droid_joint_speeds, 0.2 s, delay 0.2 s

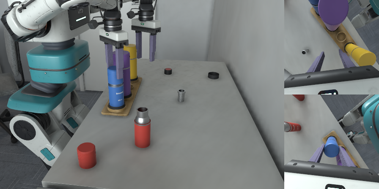R joints 115 32 -103 129 -72 78 47, 303 -94 165, 0 0 -100, -72 69 0, 59. L joints 103 36 -94 114 101 -90 -43, 391 120 169, 0 0 -100, -87 50 0, 63. Torso joints 304. Base. Camera 552 -970 501, -15 89 -43, 99 16 0

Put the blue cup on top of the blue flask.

[-0.01, 0.02, -0.02, 0.02, -0.03, -0.01, 0.00, 0.62, 0.00, 0.00, 0.00, 0.00, 0.00, 0.00, 0.00, 0.51, 0.000, 0.000, 0.000, 0.00]
